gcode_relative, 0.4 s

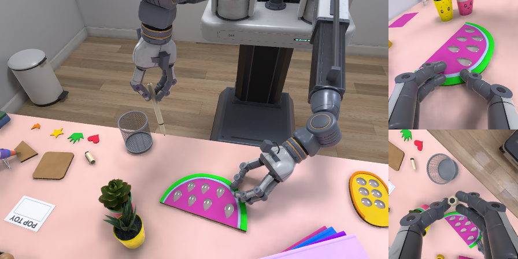R 702 -300 206, 4 -20 -98, -70 70 -16, 6, tips 0 -11 145, 12 11 146, -12 11 146. L 815 -70 25, 50 -72 -49, -87 -43 -24, 21, tips 0 19 146, 12 -18 147, -12 -19 147. Camera 1153 -91 606, -65 -16 -74, -20 98 -4

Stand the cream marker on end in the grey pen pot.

T1 G91 G1 X-15.6 Y-32.5 Z15.6 A-10.1 B5.1 C2.8 S0.0
T1 M100 (middle) 0.0 1.0 1.0
T2 G91 G1 X0.0 Y0.1 Z0.0 A0.0 B0.0 C0.0 S27.0
T2 M100 (thumb) 0.0 -0.1 -1.1
